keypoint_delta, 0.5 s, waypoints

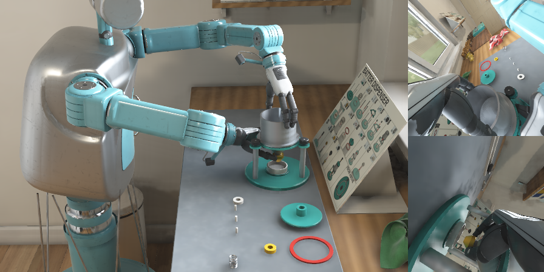R 183 789 1455, 82 37 -44, 48 -2 88, 15, tips 15 26 125, 15 67 125, 6 45 63. L 188 668 1450, 0 100 1, -38 -1 93, 95, tips 16 10 123, 21 -102 125, 3 -100 125. Base. Camera 865, -1 45 89, 100 3 0

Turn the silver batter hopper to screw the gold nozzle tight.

R501500499507500514492501488t501513497i501488497m500500500 L499502500521501510483500489t500501500i500497499m500498500 B500500500
